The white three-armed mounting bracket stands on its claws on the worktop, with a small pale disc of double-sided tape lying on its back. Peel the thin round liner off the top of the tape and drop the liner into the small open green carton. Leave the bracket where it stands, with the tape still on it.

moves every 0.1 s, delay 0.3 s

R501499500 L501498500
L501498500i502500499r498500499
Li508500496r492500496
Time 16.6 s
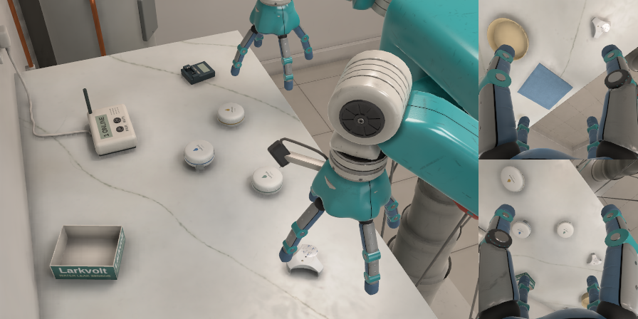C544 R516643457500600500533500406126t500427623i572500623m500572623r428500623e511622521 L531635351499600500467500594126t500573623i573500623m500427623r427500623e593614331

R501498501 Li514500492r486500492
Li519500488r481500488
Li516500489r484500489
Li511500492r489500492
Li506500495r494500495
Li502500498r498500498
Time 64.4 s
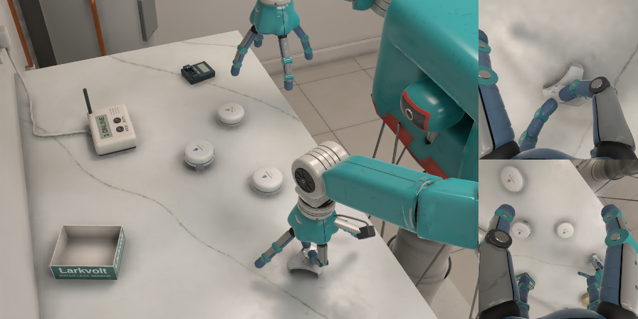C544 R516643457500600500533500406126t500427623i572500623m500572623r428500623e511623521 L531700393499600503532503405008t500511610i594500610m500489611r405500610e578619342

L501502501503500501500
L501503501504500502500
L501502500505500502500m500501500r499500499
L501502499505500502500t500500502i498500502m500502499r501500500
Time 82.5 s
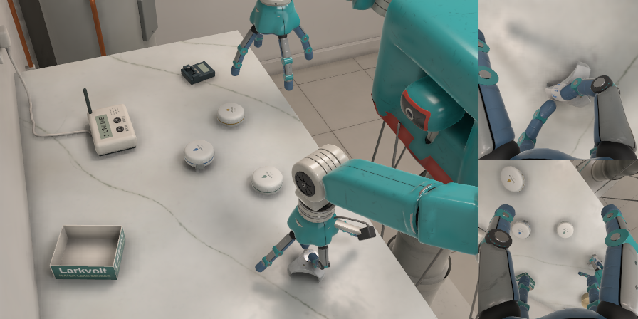C544 R516643457500600500533500406126t500427623i572500623m500572623r428500623e510622521 L530700392499600504537504407013t500513610i596500609m500487611r405500610e578621341

Lt500503503
Lt500498502m500503500r499500499
Lt500501501i499500501m500501499
Lt500501501i498500502r500500499
Lt500501501i497500502m500501500r500500499
Lm500501500r500500499
Lr499500499
Li499500501
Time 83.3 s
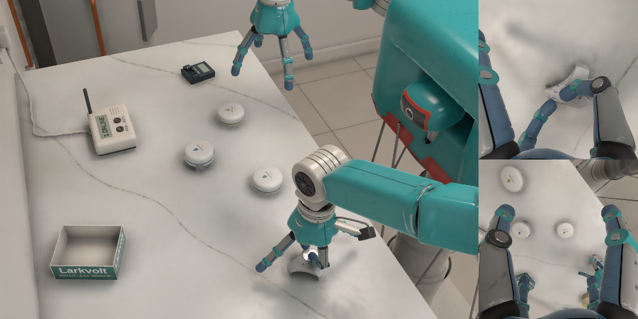C544 R516643457500600500533500406126t500427623i572500623m500572623r428500623e510622521 L530701392499600504537504407011t500512609i596500609m500488610r406500611e578621341

hold
hold
hold
hold
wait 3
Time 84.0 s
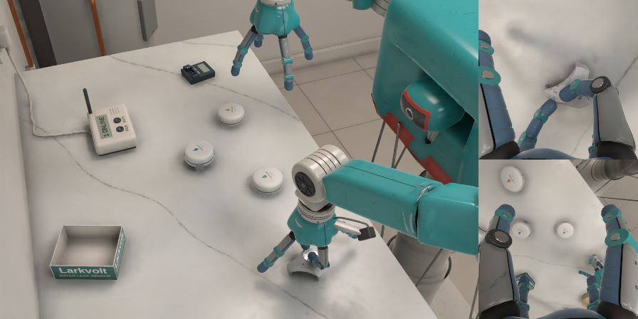C544 R516643457500600500533500406126t500427623i572500623m500572623r428500623e510622521 L530701392499600504537504407010t500511609i592500612m500488610r409500613e578621341

L501500500502500501500
L501499500503500502500
L501499500504500502500
L501500500504500501500
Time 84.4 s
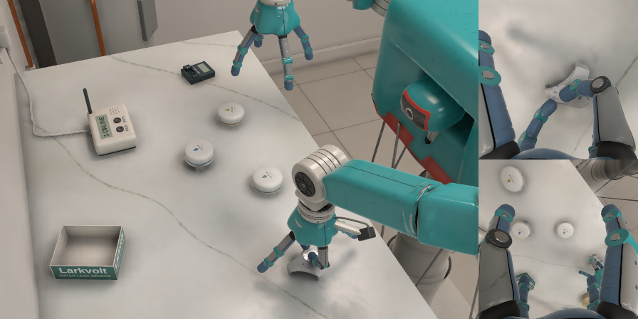C544 R516643457500600500533500406126t500427623i572500623m500572623r428500623e510622521 L530701392499600504537504407010t500511609i592500612m500488611r409500613e578621341

L501500499504500501500
L501500499504500502500
L501500500504500502500
hold
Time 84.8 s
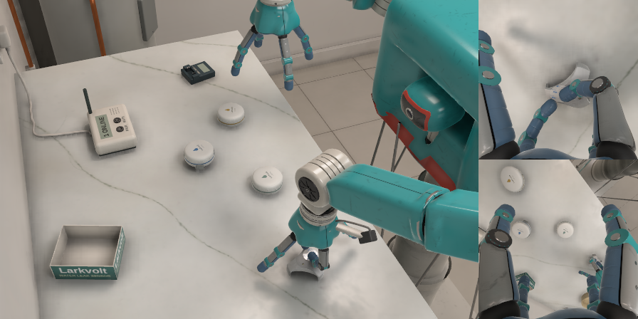C544 R516643457500600500533500406126t500427623i572500623m500572623r428500623e510622521 L530700392497600509537510407009t500511609i592500612m500488610r409500613e580622339

hold
L500499500
hold
L501499500
